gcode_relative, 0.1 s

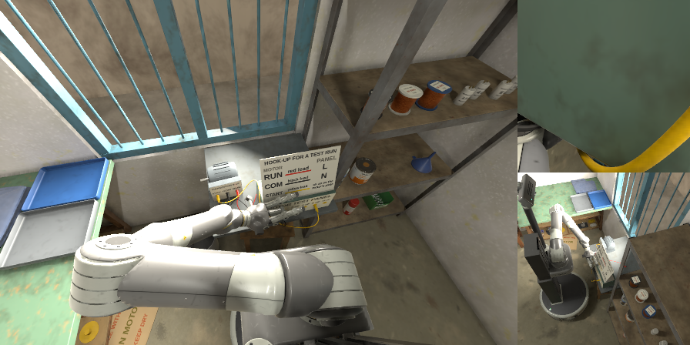R 352 0 50, 13 -85 -51, 5 -50 86, 3, tips 0 -16 158, 30 131 151, 0 10 160, -30 126 156. Base. Camera 12 147 871, 58 -8 -81, -13 -99 0

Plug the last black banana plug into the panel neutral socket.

G91 G1 X-0.8 Y1.1 Z0.0 A0.0 B0.0 C0.0 S12.8
M100 (thumb) 0.0 -6.0 0.0
M100 (index) 0.0 -1.7 0.7
M100 (middle) 0.0 20.0 6.0
